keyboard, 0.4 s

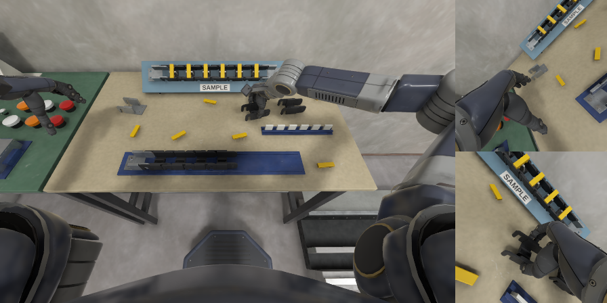R 111 478 493, 0 100 0, -27 0 96, 51, tips 15 14 124, 24 80 125, 6 80 125, -10 40 63, -21 39 57. L -437 344 332, 0 100 0, -18 0 -98, 96, tips 15 12 123, 21 -106 124, 4 -106 125, -13 -107 122, -28 -104 102. Base. Head 0 58. Camera 1375, 0 85 53, 100 0 0

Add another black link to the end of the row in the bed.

R> a19 r47 s67 k2 e6 x15 thumb 0 1 0 index -1 -1 0 middle 0 -2 0 ring 0 0 -4 little 0 1 -3
